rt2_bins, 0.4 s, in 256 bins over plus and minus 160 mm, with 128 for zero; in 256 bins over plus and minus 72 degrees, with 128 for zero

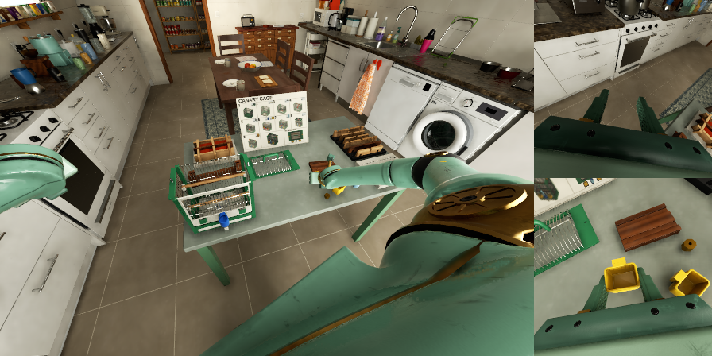R 462 -557 64, 56 -35 -75, -53 -85 0, 48. L 623 257 374, 71 41 -57, 50 -86 1, 50. Base. Head -33 47. Camera 103 -43 695, 57 -36 -74, -54 -84 0

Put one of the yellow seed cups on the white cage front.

0 111 164 131 128 127 131 168 128 128 128 128 128 128 140 128 128 128 128 128
